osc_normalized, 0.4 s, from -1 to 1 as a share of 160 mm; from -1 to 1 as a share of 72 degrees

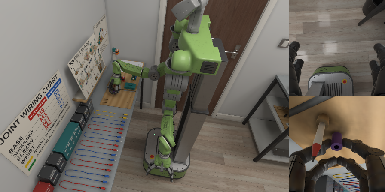R 555 -136 26, 13 35 -93, -94 35 0, 13, tips 18 -14 146, 18 15 146, -18 6 143, -18 -6 143. L 88 490 22, 3 34 -94, 100 -9 0, 126, tips 18 74 147, 18 -74 147, -18 -74 147, -18 74 147. Base. Camera 157 902 1082, 8 -70 -71, -99 -16 4

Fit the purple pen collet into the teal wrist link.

[0.065, -0.034, 0.362, 0.000, -0.001, -0.008, 1.00, 0.000, 0.000, 0.000, 0.000, 0.000, 0.000, 0.000, 0.000, 0.000, 0.000, 0.000, 0.000, 0.000, 0.000, 0.000, 0.000, 0.000, 0.000, -1.00, 0.000, 0.000, 0.000, 0.000, 0.000, 0.000, 0.000, 0.000, 0.000, 0.000, 0.000, 0.000, 0.000, 0.000, 0.000]
